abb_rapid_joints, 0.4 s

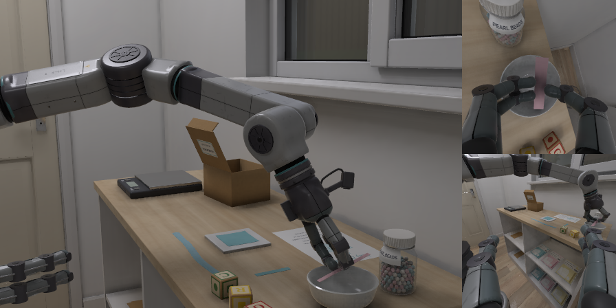R joints 25 37 -13 128 112 -61 38, 484 -47 152, 0 100 -7, 100 0 7, 126, tips 0 -75 146, 12 74 147, -12 74 147. L joints -62 146 54 57 -72 47 -42, 823 279 65, 49 -4 -87, 40 -88 27, 11, tips 0 16 129, 12 -12 131, -12 -12 131. Torso joints 190. Camera 934 -486 388, -35 92 -19, 93 36 -1
T_ROB_R: MoveAbsJ [25.0,37.4,-13.1,128.4,111.8,-61.4,37.9], vmax, fine, tool0;
T_ROB_R: g_MoveTo 126.1;
T_ROB_R: Set_thumb [0.0,-74.9,145.6];
T_ROB_R: Set_index [11.5,73.6,146.7];
T_ROB_R: Set_middle [-11.5,73.6,146.7];
T_ROB_L: MoveAbsJ [-62.2,146.4,54.3,57.4,-71.7,47.2,-41.6], vmax, fine, tool0;
T_ROB_L: g_MoveTo 11.0;
T_ROB_L: Set_thumb [0.0,16.0,129.5];
T_ROB_L: Set_index [11.5,-12.1,130.5];
T_ROB_L: Set_middle [-11.5,-12.2,130.5];
Set_torso [190.4];

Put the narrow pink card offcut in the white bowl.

T_ROB_L: MoveAbsJ [-64.9,146.1,57.0,57.0,-74.5,47.0,-40.9], vmax, fine, tool0;
T_ROB_L: g_MoveTo 0.0;
T_ROB_L: Set_thumb [0.0,13.0,127.9];
T_ROB_L: Set_index [11.5,-9.6,129.2];
T_ROB_L: Set_middle [-11.5,-9.7,129.2];
